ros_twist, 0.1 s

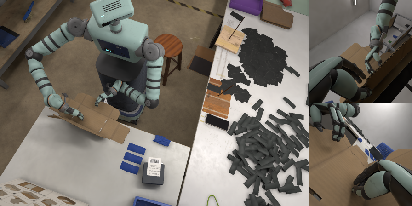R 514 -94 767, 5 29 -96, 13 95 29, 2, tips 13 33 104, 18 47 106, 4 48 106. L 396 -29 773, 80 -29 -52, -49 18 -85, 21, tips 13 -22 105, 18 -55 105, 4 -55 105. Base. Camera 819 379 1992, -42 -4 -91, -30 95 10

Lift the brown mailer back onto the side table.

right_twist: {linear: {x: 0.000, y: 0.000, z: 0.000}, angular: {x: 0.00, y: 0.00, z: 0.00}}
right_gripper: {position: 0.020}
right_thumb: {thumb_x: 0.000, thumb_y: 0.000, thumb_z: 0.000}
right_index: {index_x: 0.000, index_y: 0.000, index_z: 0.000}
right_middle: {middle_x: 0.000, middle_y: 0.000, middle_z: 0.000}
left_twist: {linear: {x: -0.012, y: -0.001, z: 0.038}, angular: {x: 0.17, y: 0.49, z: -0.53}}
left_gripper: {position: 0.007}
left_thumb: {thumb_x: 0.005, thumb_y: -0.011, thumb_z: 0.003}
left_index: {index_x: 0.000, index_y: 0.011, index_z: 0.000}
left_middle: {middle_x: 0.000, middle_y: 0.011, middle_z: 0.000}
cmd_vel: {linear: {x: 0.000, y: 0.000}, angular: {z: 0.00}}
